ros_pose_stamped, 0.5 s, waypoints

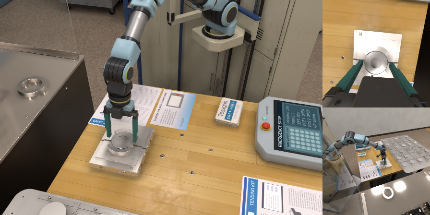R 451 -750 71, 10 -10 -99, -71 -71 0, 80. Camera 1144 -999 847, -64 37 -67, 51 86 -1
pose: {position: {x: 0.4512, y: -0.7495, z: 0.0713}, orientation: {x: 0.921, y: -0.383, z: 0.064, w: 0.027}}
gripper: {position: 0.0800}

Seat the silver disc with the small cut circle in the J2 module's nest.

pose: {position: {x: 0.4316, y: -0.7306, z: 0.1602}, orientation: {x: 0.921, y: -0.383, z: 0.064, w: 0.026}}
